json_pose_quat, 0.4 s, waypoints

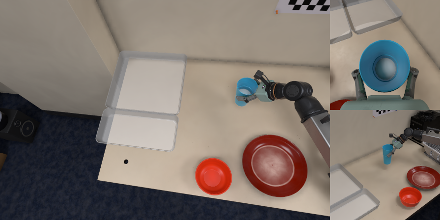R 816 477 185, 32 67 -67, 92 -40 4, 73. Base. Camera 311 647 1069, 39 16 -91, 15 -98 -11
{"arm": {"position": [0.816, 0.477, 0.185], "rotation": [0.207, -0.760, -0.508, -0.349], "gripper": 0.073}, "base": [0.000, 0.000, 0.000]}

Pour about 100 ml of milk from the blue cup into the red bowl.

{"arm": {"position": [0.716, 0.493, 0.183], "rotation": [0.191, -0.692, -0.610, -0.336], "gripper": 0.055}}
